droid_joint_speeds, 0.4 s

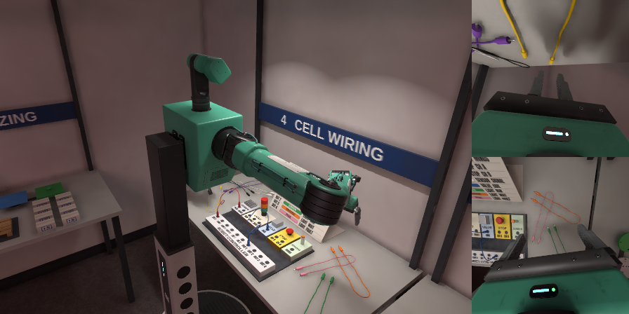R joints 72 95 -92 127 70 -54 25, 435 -455 337, 34 8 -94, 22 -98 0, 110. L joints 50 63 -123 106 -1 -81 -25, 348 517 68, 41 64 -65, -84 54 0, 27. Torso joints 879. Base. Camera -508 -1103 1089, 50 76 -42, 83 -55 -1

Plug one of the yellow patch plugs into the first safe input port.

[0.00, 0.00, 0.00, 0.00, 0.00, 0.00, 0.00, 0.00, -0.03, -0.05, 0.01, -0.15, 0.00, 0.09, 0.01, 0.66, 0.000, 0.000, 0.000, 0.000]
